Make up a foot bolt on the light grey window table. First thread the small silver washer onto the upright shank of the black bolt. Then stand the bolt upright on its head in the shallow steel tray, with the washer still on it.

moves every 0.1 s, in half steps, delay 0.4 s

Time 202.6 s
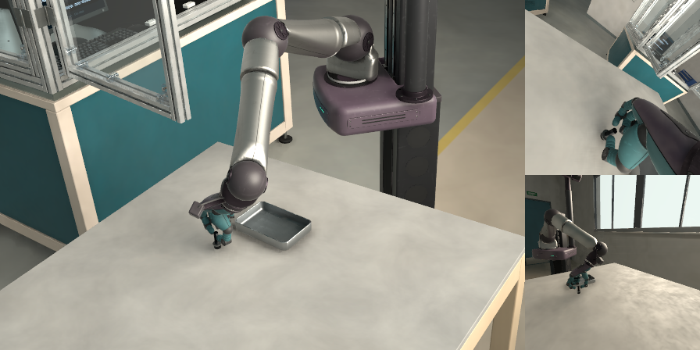C532 R457734561497600505442494581009t518530607i518565608m506543574r490541565l479539559e490644615

hold
Ri500495500
Ri501495500
Ri501495500
Rt500501500i501494500
Rt500498499i500499499
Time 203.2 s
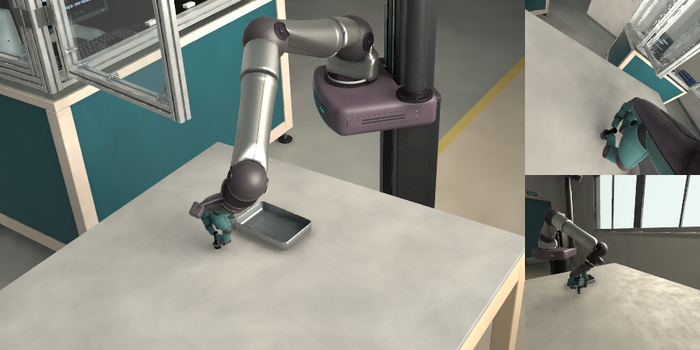C532 R457734561497600505442494581002t518534607i518560608m506543574r490540566l479539559e490644615

Rt500501498i500498498m500500498r500501499l500500499
Rt500502498m500500497r500500497l500500497
Rt500504499i500497499m500500497
Rm500500497r500500497
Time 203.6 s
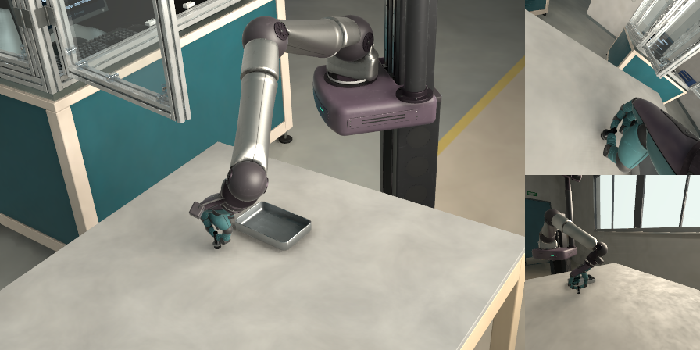C532 R457734561497600505442494581001t518534607i519556609m506543574r490540566l479539559e490644615

Rm500500497r500500497l501501498
Rt501503499i501497499m500500497l501501498
R501492501m500500497r500501498
R503484503l500501498
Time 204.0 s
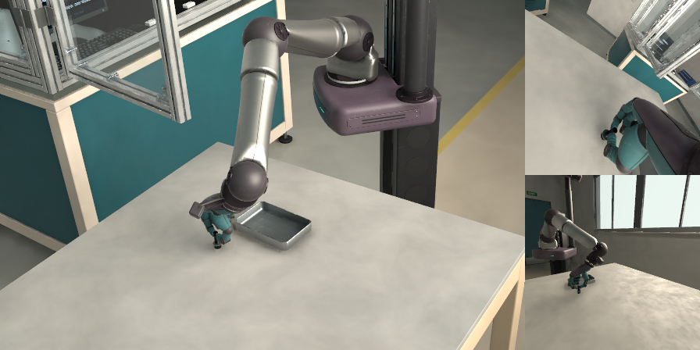C532 R457734561497600505442494581000t517535606i519556608m506543571r490540563l479539557e490644615

R504472501
R507462504m500501499r500501499
R511454506
R517452509
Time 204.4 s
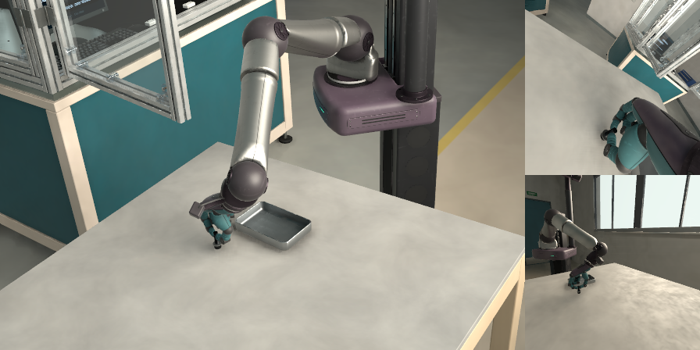C532 R457734561497600505442494581000t518535606i519555608m506543567r490541560l479540554e490643616

R517460509e513470507
R513472507
hold
hold
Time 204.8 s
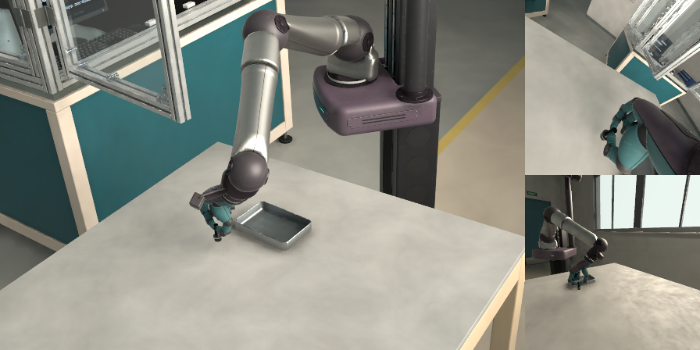C532 R458728561497600504442494581000t518535606i519555608m506544566r490542559l479541553e490640617

hold
R521496510
R542494517
R563490527
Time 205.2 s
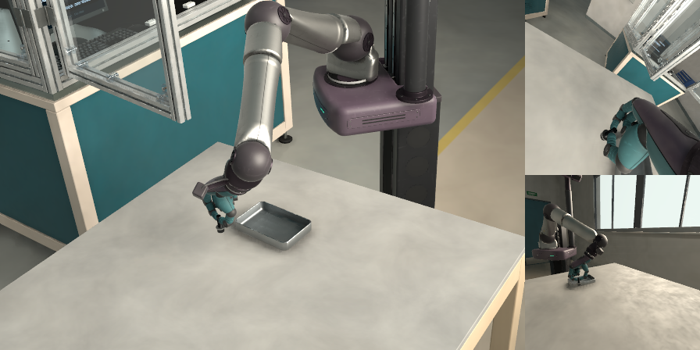C532 R459724562497600505442494581000t518535606i519555608m506544566r490542559l479541553e492636618

R575488533
R586492539
R593496540
R593502537
R583508533
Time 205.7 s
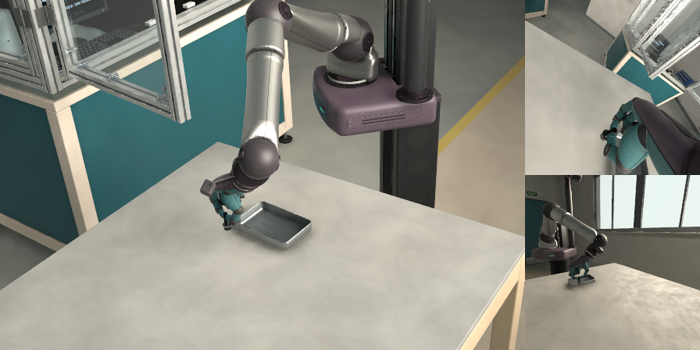C532 R464724564496600504442494581000t518535606i519555608m506544566r490542559l479541553e493633619

R563514527
R544518521
R525514514
R511508509499502499500
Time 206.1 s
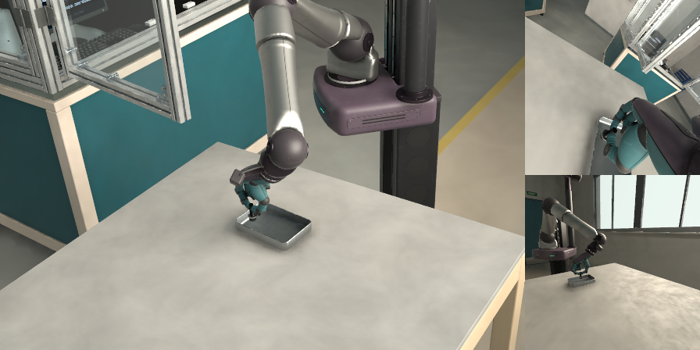C532 R480723571496600504442494581000t518535606i519555608m506544566r490542559l479541553e496625622

hold
hold
hold
R501510501
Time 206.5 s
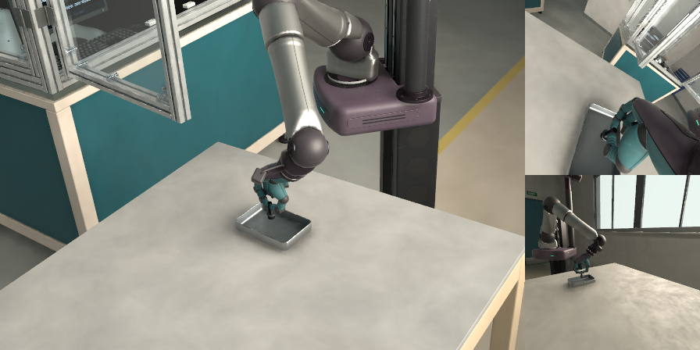C532 R487726574496600504442494581000t518535606i519555608m506544566r490542559l479541553e497625621

R500522503
R500530503
R499530501
R501526501
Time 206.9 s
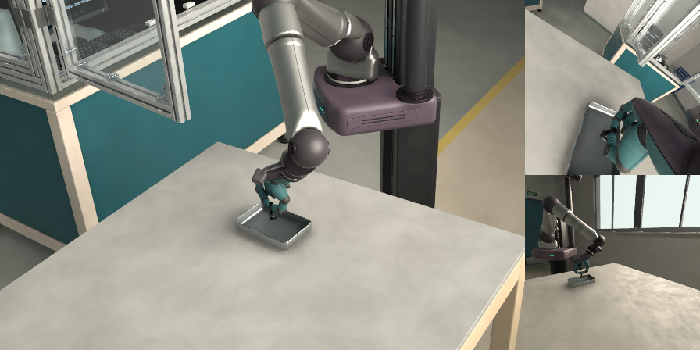C532 R487726574497600504442495582000t518535606i519555608m506544566r490542559l479541553e497625622

R501520501
hold
hold
hold
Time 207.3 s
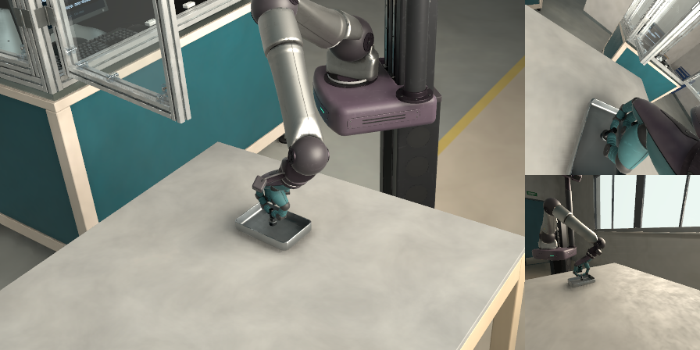C532 R487732574497600504442495582000t518535606i519555608m506544566r490542559l479541553e496628620

hold
R503500503t500502499i500498499
Rt501500500i500499500
Rt500498500i500502500
Rt500496500i500505500
R500498503t499490500i499513499m500500502r500500502l500500501
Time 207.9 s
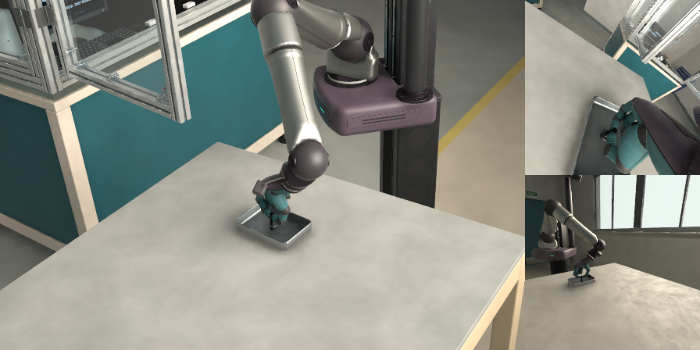C532 R487733574497600504442495582000t518535606i519555608m506544566r490542559l479541553e496629619

Rt499490500i498513499m500499505r500498503
Rt499493501m500500505r500498503l500499502
Rt500499500i499503500m500500505r500499503
R501490501t500501500l500500502
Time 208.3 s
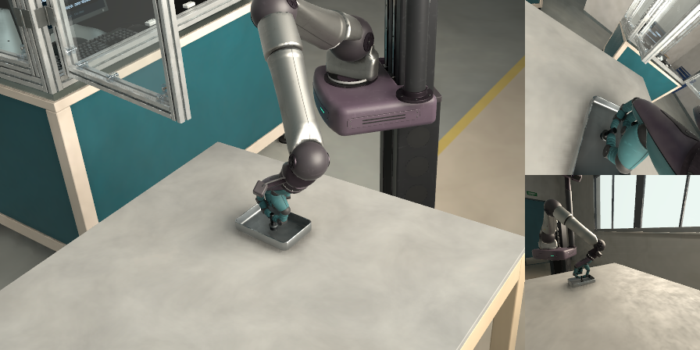C532 R487733574497600504442495582005t518532606i519559608m506544566r490542559l479541553e496629619

R501476501m500500502r500500502l500500502
R501456501m500500501r500500502
R501438501r500500502l500500502
R500420503
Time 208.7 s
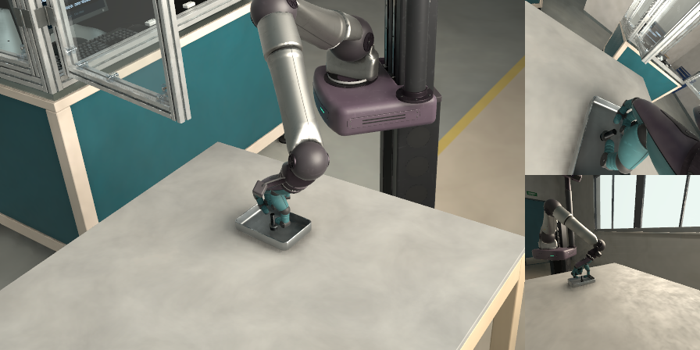C532 R487733574497600504442495582018t517524607i517570608m506544572r490540563l478540555e496629620

R500406503
R500404503l500500501
R504410501l501499501e521456524
R504432501l501499501
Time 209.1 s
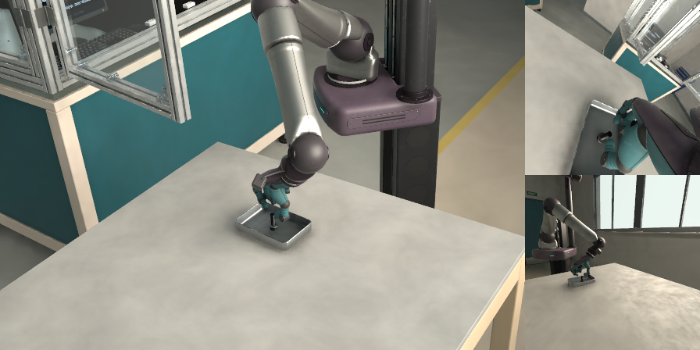C532 R487726574497600504442495582017t517524607i517570608m506544574r490540565l478540558e496624622

hold
hold
R501494501
hold
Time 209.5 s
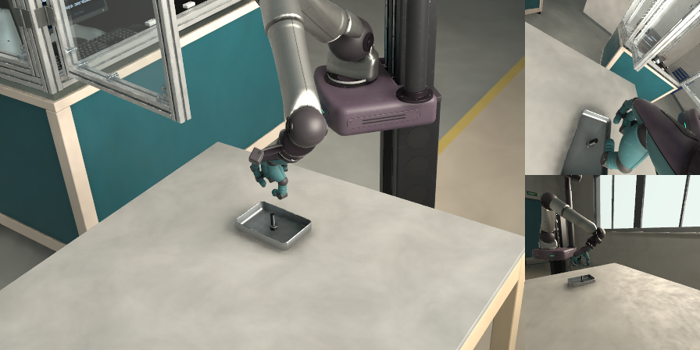C532 R487712574497600504442495582017t517525607i517570608m506544574r490540566l479540559e499617627

hold
hold
hold
hold
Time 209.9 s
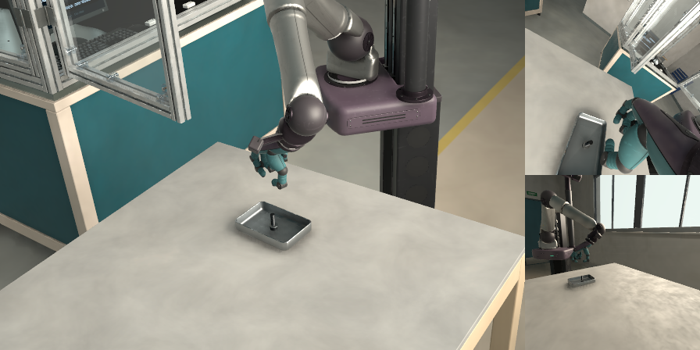C532 R487708574497600504442495582017t517524607i517570608m506544574r490540566l479539559e500616628

hold
hold
hold
hold
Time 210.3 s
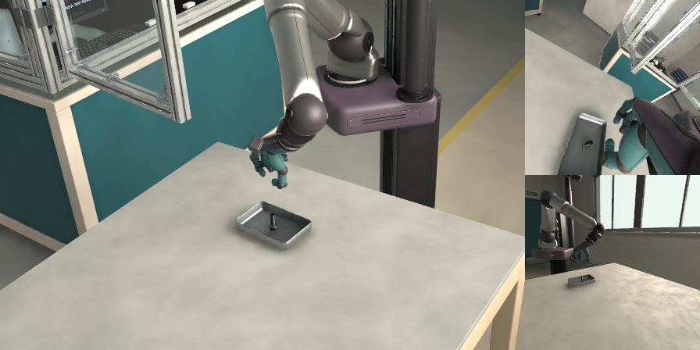C532 R487708574497600504442495582017t517524607i517570608m506544574r490540566l479539559e500616628

hold
hold
hold
hold
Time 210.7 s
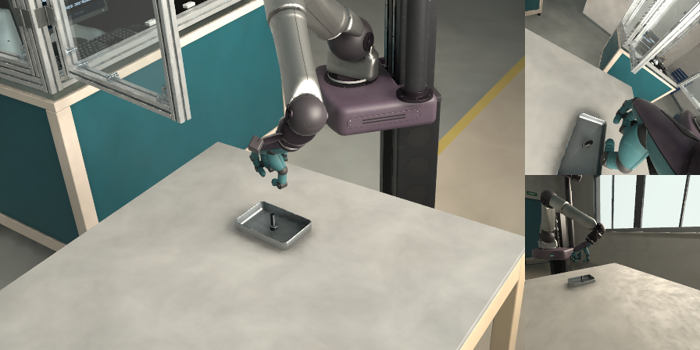C532 R487708574497600504442495582017t517524607i517570608m506544574r490540566l479539559e500616628

done
